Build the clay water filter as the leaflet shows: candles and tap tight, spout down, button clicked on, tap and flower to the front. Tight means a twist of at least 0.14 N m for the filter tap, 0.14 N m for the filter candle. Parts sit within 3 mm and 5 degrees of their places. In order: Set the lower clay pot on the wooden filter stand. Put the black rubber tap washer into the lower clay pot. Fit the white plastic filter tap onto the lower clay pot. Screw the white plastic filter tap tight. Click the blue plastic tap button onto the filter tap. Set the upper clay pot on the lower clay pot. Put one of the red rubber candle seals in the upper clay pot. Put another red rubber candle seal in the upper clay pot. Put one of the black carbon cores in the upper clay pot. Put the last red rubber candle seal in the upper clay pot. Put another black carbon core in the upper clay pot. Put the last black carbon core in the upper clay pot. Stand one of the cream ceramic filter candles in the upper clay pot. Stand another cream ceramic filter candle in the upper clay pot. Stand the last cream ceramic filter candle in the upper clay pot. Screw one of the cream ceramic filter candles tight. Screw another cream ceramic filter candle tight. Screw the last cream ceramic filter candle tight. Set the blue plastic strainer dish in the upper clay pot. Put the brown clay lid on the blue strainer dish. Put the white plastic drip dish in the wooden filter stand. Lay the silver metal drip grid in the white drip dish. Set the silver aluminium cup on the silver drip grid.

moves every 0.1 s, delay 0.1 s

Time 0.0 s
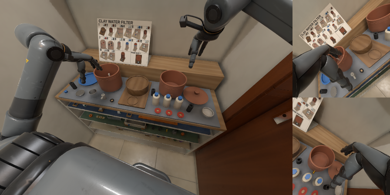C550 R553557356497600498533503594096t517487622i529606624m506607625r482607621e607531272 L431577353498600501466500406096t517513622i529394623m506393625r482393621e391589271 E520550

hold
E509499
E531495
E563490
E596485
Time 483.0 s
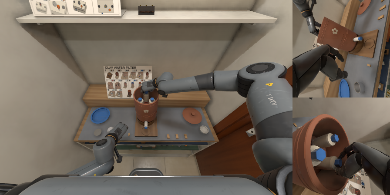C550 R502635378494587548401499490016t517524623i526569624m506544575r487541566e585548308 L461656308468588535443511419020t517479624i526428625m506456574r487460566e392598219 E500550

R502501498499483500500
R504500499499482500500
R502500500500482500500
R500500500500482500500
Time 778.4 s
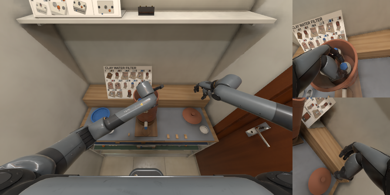C550 R594628364508600501472501596052t517512624i527581625m506581624r487541566e627560258 L510635359531595497542484411016t517476623i526431625m506457575r487460566e436609281 E500550

L500500499500491501500
hold
L500500500500499500500
hold
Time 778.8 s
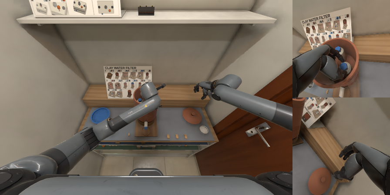C550 R594628364508600501472501596052t517512624i527581625m506581624r487541566e627560258 L510635359530595501552484416016t517476623i526431625m506457575r487460566e438609281 E500550

Lt500496500i500504500
hold
Lt500499500i500505500
Lt500501500i500505500
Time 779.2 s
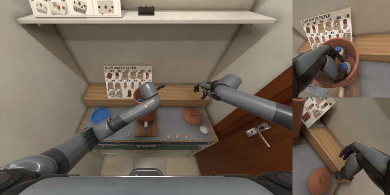C550 R594628364508600501472501596052t517512624i527581625m506581624r487541566e627560258 L510635359531595501552484416012t517475624i525435625m506457575r487460566e438609281 E500550

Li500505500
Li500505500
Li499506500
Li499507500
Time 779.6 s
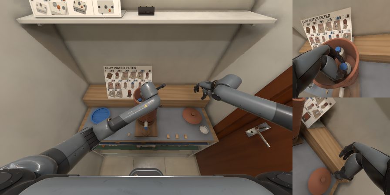C550 R594628364508600501472501596052t517512624i527581625m506581624r487541566e628560257 L510635359531595501552484416013t517477624i525438626m506457575r487460566e438609281 E500550

L500500499500502500500t500498500i500504499
L501500500500507500500t500492499i499508497m500500499e493497503
L501501500499511500500t501487497i499513495m500500497r500500497
L500500501499514500500t502484496i499517493
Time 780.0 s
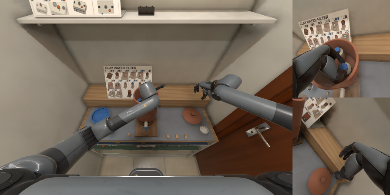C550 R594628364508600501472501596052t517512624i527581625m506581624r487541566e628560257 L510635359530595498544484412011t516475624i525439626m506457574r487460566e436608282 E500550

L500500501500517500500m500500497r500500497
L500500501500517500500t502484496i499518493m500500497r500500497
L500500500499517500500m500500497r500500497
L500500500499517499500m500500497r500500497
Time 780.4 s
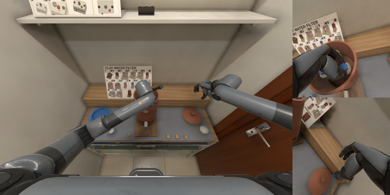C550 R594628364508600501472501596052t517512624i527581625m506581624r487541566e627560257 L510635359528595491520484403010t516474623i525439625m506457570r487460561e431606283 E500550

L500501501500517499500
L500500500500517500500i499517494m500500497r500499497
L500500500499517500500e490491507
L500501501499517500500m500500497
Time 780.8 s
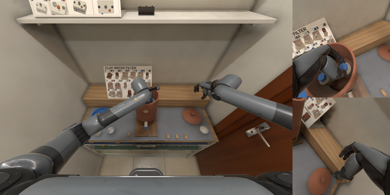C550 R594628364508600501472501596052t517512624i527581625m506581624r487541566e627560257 L511635360526595484495484401009t515474623i525439626m506457567r487459558e427603285 E500550

L500501501500517500500m500500497r500499499
L500501500500517500500
L500500500499517500500
L500500500499517500500t504485496m500498499r500499499
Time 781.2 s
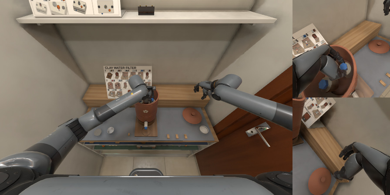C550 R594627364508600501472501596052t517512624i527581625m506581624r487541566e627560257 L511635360521595478469485406009t515474623i525439626m506456564r487458557e425600287 E500550

L500501500500515500500
L499501500500511500500
L499500500499507501500
L499500499499503501500
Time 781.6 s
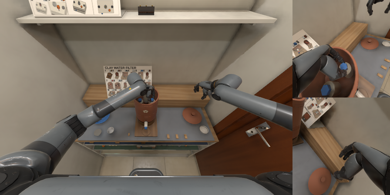C550 R594627364508600501472501596052t517512624i527581625m506581624r487541566e627560258 L511635360516595475453485413010t516474623i525439626m506455563r486457556e424597290 E500550

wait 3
Lt501493498i499509497
Lt500501500i500501500
Li500499500
Lt500502500i500498500
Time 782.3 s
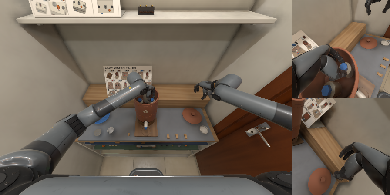C550 R594627364508600501472501596052t517512624i527581625m506581624r487541566e627560257 L511635360516595474453484413013t516475623i525436626m506455563r486457556e424597290 E500550

Lt500502500
Lt500503500i500498499
Lt501504500i501492499m500501504r500501504
Lt501502500i501492499m500500506r500501505
L500500500t501499500i501495499m500500506r500501505
Lt500498500i500500499m500500506r500501505
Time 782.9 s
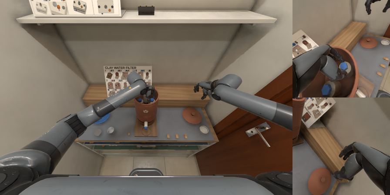C550 R594627364508600501472501596052t517512624i527581625m506581624r487541566e628560257 L511635360516595474453484413020t517479623i526429625m506455568r487458560e424597290 E500550

L500500500500498500500i500502500m500501505r500501505
L500500500500494500500m500501504r500501504
L499500499500489500500m500501503
L499500498500485500500r500500501
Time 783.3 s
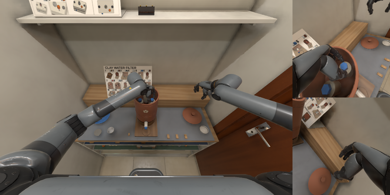C550 R594627364508600501472501596052t517512624i527581625m506581624r487541566e628560257 L511635360517595475458484410017t517477623i526430625m506456573r487460566e425598288 E500550

L499500498500484500500m500500501
L499500499500483500500
L498500499500483500500
L499500499500483500500
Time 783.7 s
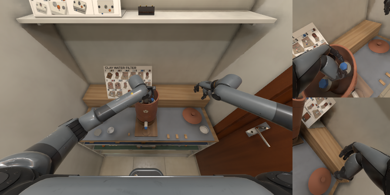C550 R594627364508600501472501596052t517512624i527581625m506581624r487541566e628560258 L510635360523595480482484403017t517477623i526430625m506456575r487460566e426602286 E500550

L499500498500483500500
L499500498500484500500
L500500498500484501500
L500500499500483501500e508503498
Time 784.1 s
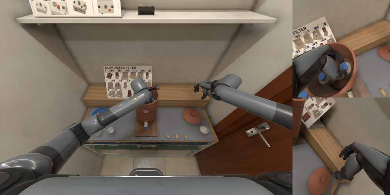C550 R594627364508600501472501596052t517512624i527581625m506581624r487541566e628560258 L510635359528595486508484402017t516477623i526430625m506456575r487460566e429605283 E500550

L500500499500483500500
L500500498500483500500
L500501498500483500500
L500500498500484500500
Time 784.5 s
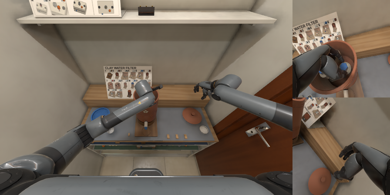C550 R594628364508600501472501596052t517512624i527581625m506581624r487541566e628560258 L510635359531595494533484407017t516477623i526430625m506456575r487460566e434608282 E500550

L500500499500486501500
L500500499500489501500
L500500499500493500500
L499500500500497500500
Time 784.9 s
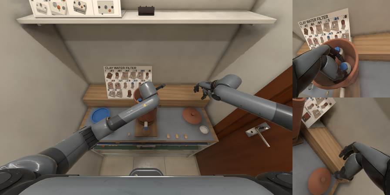C550 R594628364508600501472501596052t517512624i527581625m506581624r487541566e627560258 L510635359531595500551484415017t516477623i526430625m506456575r487460566e438609281 E500550

hold
hold
L500500499500500500500t500495500i499504500
hold
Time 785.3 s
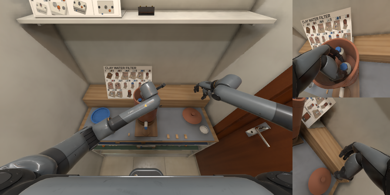C550 R594628364508600501472501596052t517512624i527581625m506581624r487541566e628560258 L510635359531595501552484416017t516477623i526430625m506456575r487460566e438609281 E500550

Lt500499500i499505500
Lt500502500i499505500
Li499505500
Li499505500
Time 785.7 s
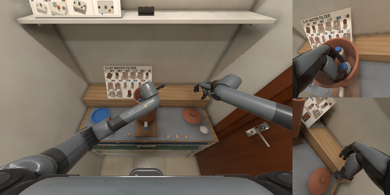C550 R594628364508600501472501596052t517512624i527581625m506581624r487541566e627560258 L510635359531595501552484416013t516476624i525436625m506456575r487460566e438609281 E500550

Lt501496499i500503499
Lt501491499i500506498m500500498r500500498
Lt501492499m500500497r500500497
Lt501492499i500506498m500500497
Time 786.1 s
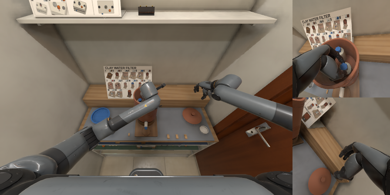C550 R594628364508600501472501596052t517512624i527581625m506581624r487541566e628560257 L510635359531595501552484416011t516475623i525438625m506456574r487460565e438609281 E500550

L500500500i500507498m500500497r500500497
Lm500500497r500500497
L500500500500502500500m500500497
L500500501500506500500t501492498i499508497m500500497r500500497
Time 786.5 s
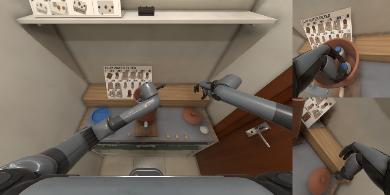C550 R594628364508600501472501596052t517512624i527581625m506581624r487541566e628560258 L510635359531595501552484416011t516474624i525438625m506456570r487459562e438609281 E500550

L500500501500511500500m500500497
L500500502500515500500m500500497r500499497e487495503
L500500502500517500500m500500497e486494504
L500500501500517500500t501491498m500500497r500499498e487495503
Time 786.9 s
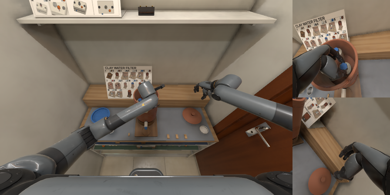C550 R594628364508600501472501596052t517512624i527581625m506581624r487541566e627560258 L510635359530595495535484408010t516474623i525439624m506456566r487459558e433607282 E500550

L500500501500517500500i499509497m500499498r500499499e489495503
L500500502500517499500t501490498i499510497r500499499e490494503
L500500501500516499500t501489498i499511497m500499499r500499499e490494504
L500500501500516500500t502487497i499512496e492493505
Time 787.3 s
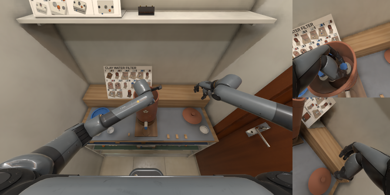C550 R594628364508600501472501596052t517512624i527581625m506581624r487541566e627560258 L510635360528595488510484402011t516474623i525439624m506455564r486458557e428605284 E500550

L500500501500517500500t502486497i499513495
L500500501500517500500i499514495
L501500501499517500500
L501500501499517500500
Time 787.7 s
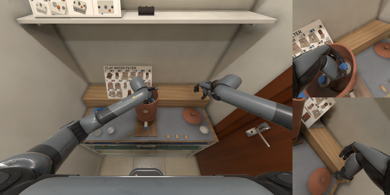C550 R594628364508600501472501596052t517512624i527581625m506581624r487541566e627560257 L511635360524595481485485402010t516473623i525439625m506455563r486457556e425601286 E500550

L500500501500517500500
L500500501500516500500
L500500501500514500500
L500500500500511500500
